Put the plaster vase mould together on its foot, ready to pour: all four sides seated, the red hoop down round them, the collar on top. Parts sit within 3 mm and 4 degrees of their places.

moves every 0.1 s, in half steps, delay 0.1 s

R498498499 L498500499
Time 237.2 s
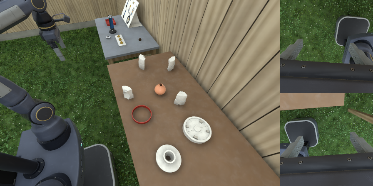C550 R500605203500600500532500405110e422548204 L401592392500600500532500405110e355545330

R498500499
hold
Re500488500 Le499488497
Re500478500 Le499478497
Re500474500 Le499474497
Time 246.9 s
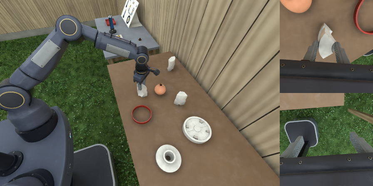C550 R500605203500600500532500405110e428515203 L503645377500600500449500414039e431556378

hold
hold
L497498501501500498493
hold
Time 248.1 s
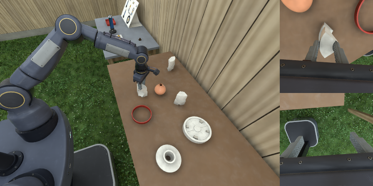C550 R500605203500600500532500405110e428515203 L503645377500600500449500414035e431555378

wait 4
L498496499
L498492499
L498486499
L498480499
L498476499
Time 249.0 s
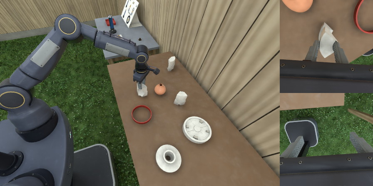C550 R500605203500600500532500405110e428515203 L503643377500600500449500414035e430554378

L498474499e495496502
L498476499
L497482501
L498486499
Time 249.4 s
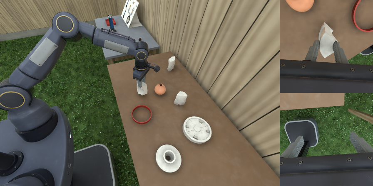C550 R500605203500600500532500405110e428515203 L503639377500600500449500414035e429553378

hold
L498494499
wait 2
L498498499
hold
L497494497500496500500
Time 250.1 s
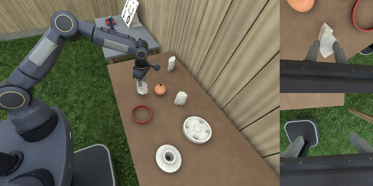C550 R500605203500600500532500405110e428515203 L503638377500600500449500414035e429553378

L496490492500492500500
L495484483500484500500
L494480476500478500500
L491472471500470500500
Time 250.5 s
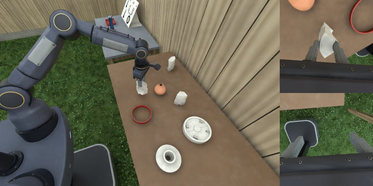C550 R500605203500600500532500405110e428515203 L503635374500600500459500409035e429550376

L490468469500466500500
L491468467500464500500
L491472467500464500500
L489478466500464500500
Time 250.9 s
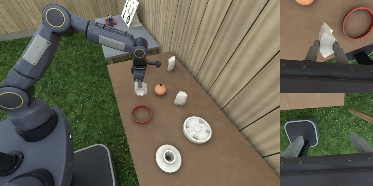C550 R500605203500600500532500405110e428515203 L501629367500600500484500401035e427544372

L488484468498464499500
L490490469498464499500
L492494469500464500500
L491498465500464500500
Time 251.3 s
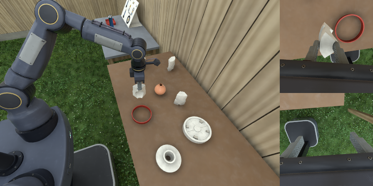C550 R500605203500600500532500405110e428515203 L499627360500600500511500401035e426540369

L491498467500464500500
L491496467500464500500
L491494467500464500500e502492488
L488496468500464500500
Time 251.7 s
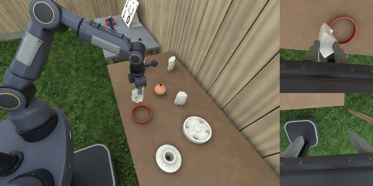C550 R500605203500600500532500405110e428515203 L498627353500600500538500408035e427537365

L488496468500464500500
L488496468500464500500
L490494469498464499500
L490496469498464499500
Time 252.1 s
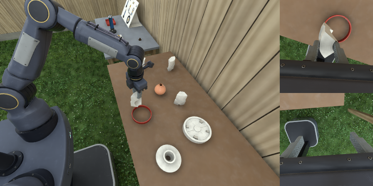C550 R500605203500600500532500405110e428515203 L496627346500600500562500421035e426535361

L492496469500464500500
L490498469500464500500
L488498468500462500500
L487496470500464500500
